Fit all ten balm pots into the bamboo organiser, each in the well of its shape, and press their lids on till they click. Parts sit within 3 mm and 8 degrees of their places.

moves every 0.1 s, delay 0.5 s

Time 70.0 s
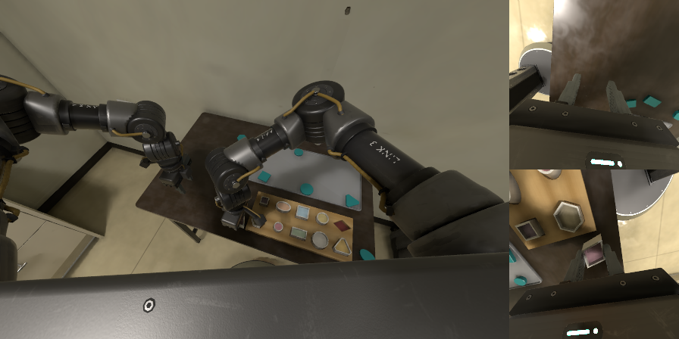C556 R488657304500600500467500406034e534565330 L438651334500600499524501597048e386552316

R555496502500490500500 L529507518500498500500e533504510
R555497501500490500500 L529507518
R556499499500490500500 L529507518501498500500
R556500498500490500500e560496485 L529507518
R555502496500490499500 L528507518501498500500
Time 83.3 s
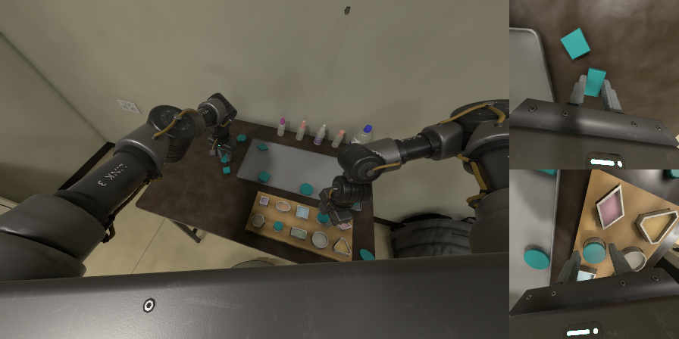C556 R562663307500600500524500403054e616567319 L466671380500600500412500547028e451576325

R494496505500510499500 L515481457500514499500
R494497505500510500500 L516485453499515499500
R494498505500511500500 L517489451499515500500e483491500
R493498506500511500500 L517491450499514500500e492489501
R493498506500510500500 L517492449499514500500e499485502
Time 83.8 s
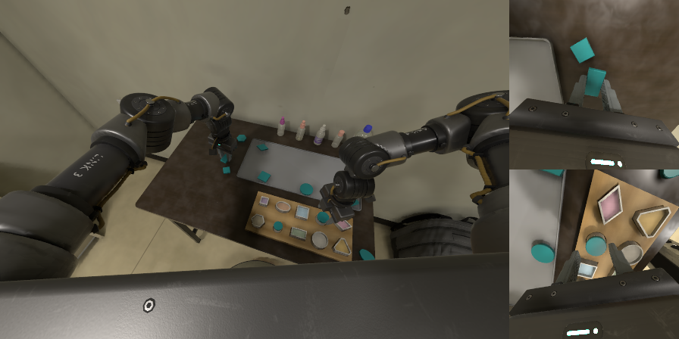C556 R561657308499600500522500402053e615562321 L468665375499600500413499549028e438569328

R493498506500510500500 L516493449498515500500e504488502
R493499506500511500500 L517494449498515501500e510492502
R493499507500511500500 L517495449499515501500e515492502
R493499506500510500500 L517497449499515500500e521490502
R493499506500510500500 L517497450499515500500e525492501
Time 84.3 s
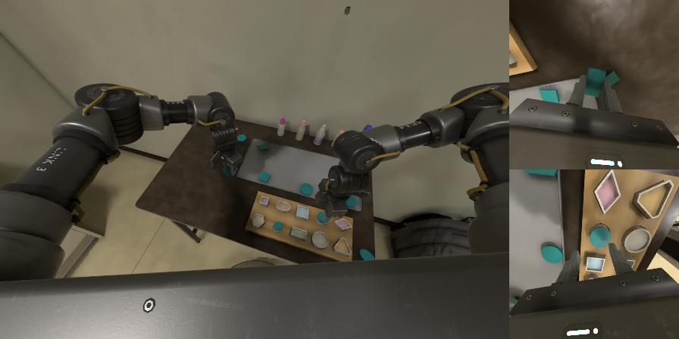C556 R558655311500600500505500400053e611561323 L475657354500600501427499568028e425564328

R493500505500511500500 L516499451499514500500e526500500
R493500506500511500500 L515499453499514500500e528502499
R493500506500510500500 L513502461499513500500e526506498
R493499507501508500500 L510503472500512500500
R495500505501505500500 L505504484499508500500
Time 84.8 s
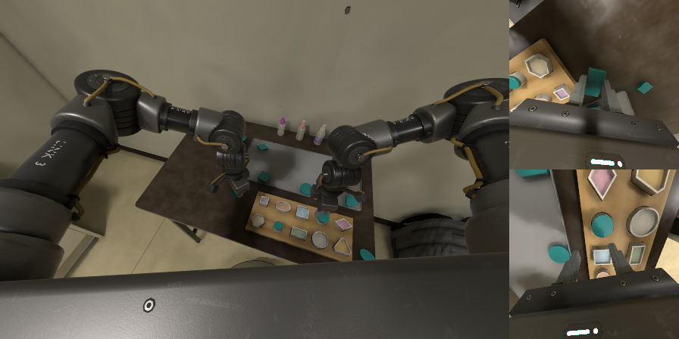C556 R554654314500600500484500401053e608560325 L485653326500600501449499586028e430558329

R497500502500502500500 L501503494
hold
hold
R500500500
hold
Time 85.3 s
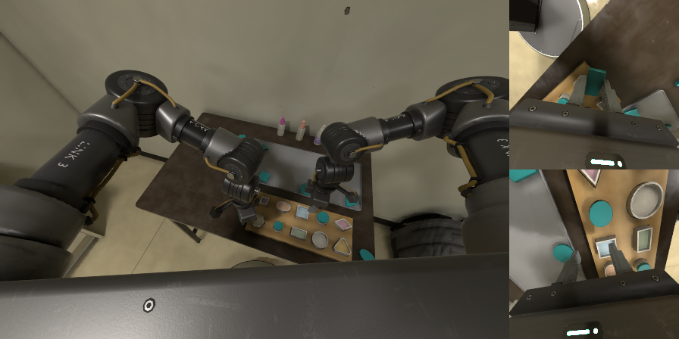C556 R551654318500600500467500406053e604560327 L492654304500600500471500596028e442559329

hold
L500500500 B500500494
B500500482
B500500467
R502500499 L502499499 B500500453
L502499499501501501500 B500500442
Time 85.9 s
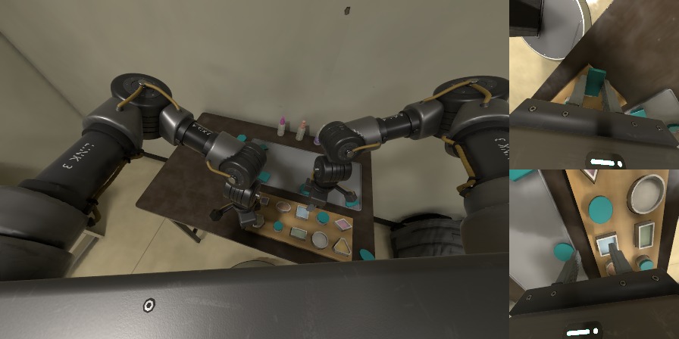C556 R550654318500600500465500406053e604560327 L492654303500600500474500597028e443560329

B500500434
L500500500 B500500427
R500499499500501500500 B500500424
B500500423
B500500426
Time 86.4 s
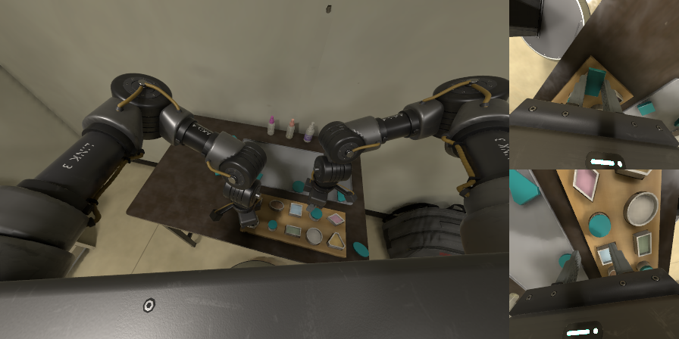C556 R550654318500600500465500406053e604560327 L493654303501600500474501597028e444560329

R500500500 B500500431
B500500440
B500500449
B500500462
B500500475
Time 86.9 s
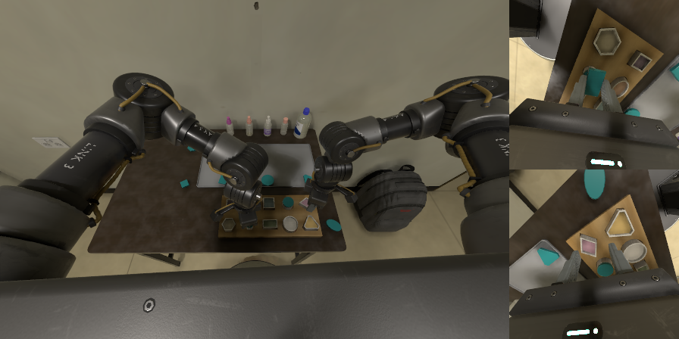C556 R550654318500600500464500407053e604560327 L493654303500600500475500597028e444560329

hold
R498500501500499500500 L498500500
hold
hold
hold
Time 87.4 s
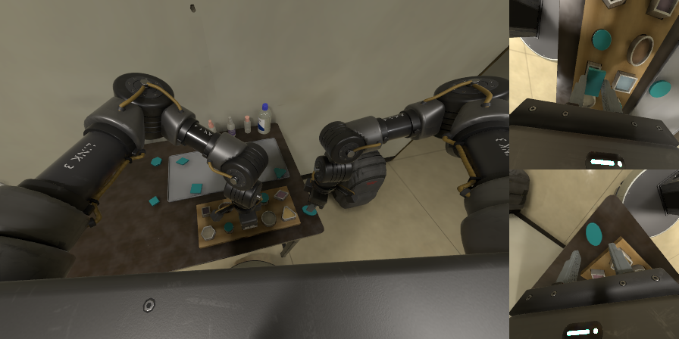C556 R550654318500600500464500407053e604560327 L492654303500600500475499597028e444560329

hold
R500508500 L500503500
R499516500 L499507500
R499521500 L499509500
R500520500 L500509500
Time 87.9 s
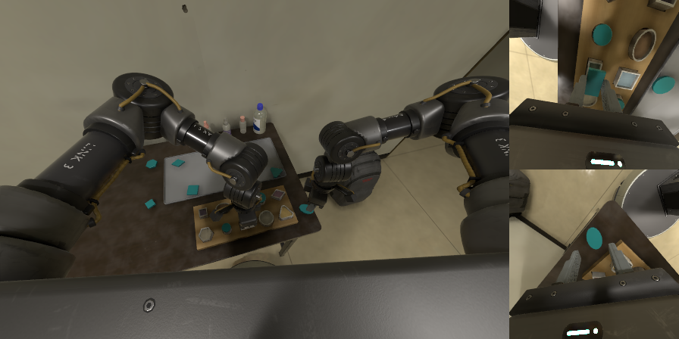C556 R550654318500600500465500406053e604560327 L492654303500600500475499597028e444560329

R500520500 L500509499
R500518500 L500508499
R500513500 L500505500
R500506500 L500503500
hold
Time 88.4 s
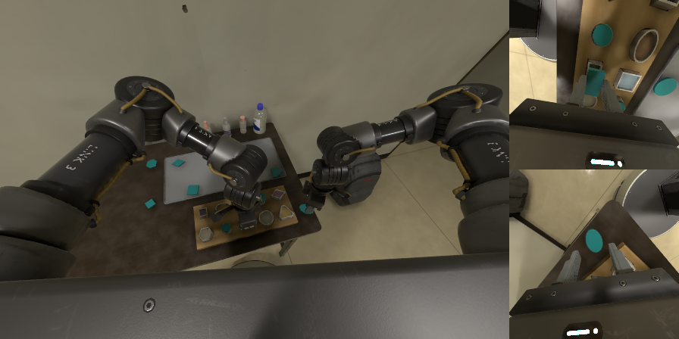C556 R550660318500600500465500406053e604564327 L492657303500600500475499597028e444562328

hold
hold
R500501499500498500500 L500501499
R501502499500496500500 L500503498500499500500
R501504499 L500506498
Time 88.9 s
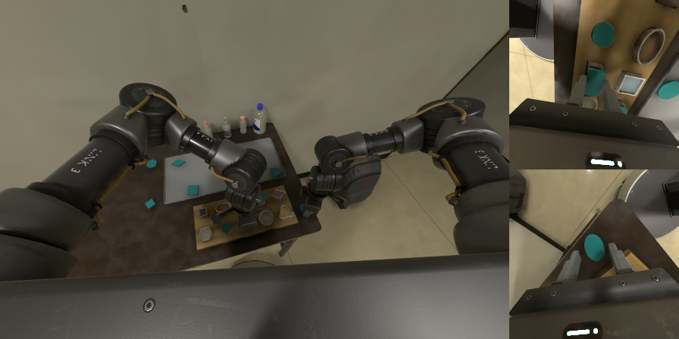C556 R550668318500600500465500406053e603570326 L492660303500600501475499597028e444565328

R500504500 L500508499
R500505500500499500500 L500510500
R500504500 L500509500
R500504500500500500500 L500508500
R500503500
